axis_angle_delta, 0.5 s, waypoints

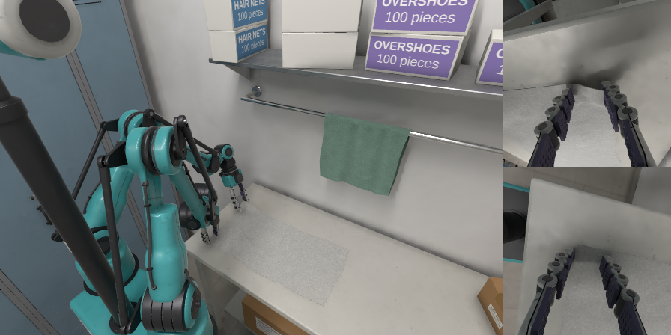R 368 58 31, 10 14 -98, 99 0 11, 40. L 577 66 30, -6 -34 -94, 100 0 -7, 40. Camera -121 -573 868, 64 52 -56, 60 -80 -7

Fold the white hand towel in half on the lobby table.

right position: -0.4 -3.7 4.7; rotation: 0.73 -0.22 -0.64 0.1
left position: 1.2 0.0 4.8; rotation: 0.06 -0.96 -0.29 0.1
